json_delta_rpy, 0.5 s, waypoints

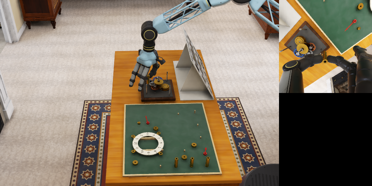R 879 -82 159, 1 2 -100, 50 86 3, 10, tips 0 -20 158, 30 95 176, 0 14 160, -30 99 175. Camera 600 1388 1205, 17 -78 -61, -98 -21 -1

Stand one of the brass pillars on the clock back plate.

{"arm": {"position": {"x": 36.2, "y": -124.3, "z": -6.3}, "rotation": {"roll": 0.1, "pitch": -0.5, "yaw": -1.3}, "grip": 0.00, "thumb": {"thumb_x": 0.0, "thumb_y": 3.5, "thumb_z": -1.6}, "index": {"index_x": 0.0, "index_y": -0.1, "index_z": 0.1}, "middle": {"middle_x": 0.0, "middle_y": -6.1, "middle_z": -2.4}, "ring": {"ring_x": 0.0, "ring_y": -0.2, "ring_z": 0.1}}}
